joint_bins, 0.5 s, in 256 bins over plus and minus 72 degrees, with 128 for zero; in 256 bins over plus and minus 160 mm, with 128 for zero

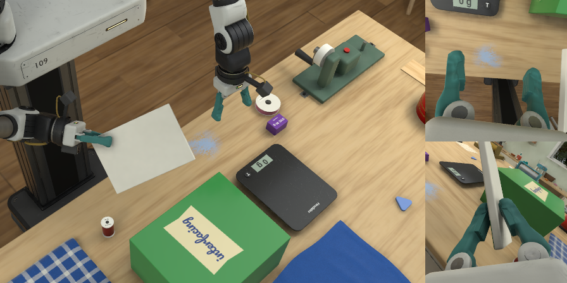R joints 52 97 14 130 -79 -80 -90, 313 -68 161, 81 58 -1, 44 -60 67, 8. L joints 8 32 9 116 -9 22 -2, 461 174 230, 17 -3 -99, -14 -99 0, 72. Torso joints 889. Camera 949 -476 1149, -38 47 -79, 69 72 9

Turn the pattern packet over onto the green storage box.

135 117 144 128 132 142 217 0 128 129 128 128 128 127 128 255 131
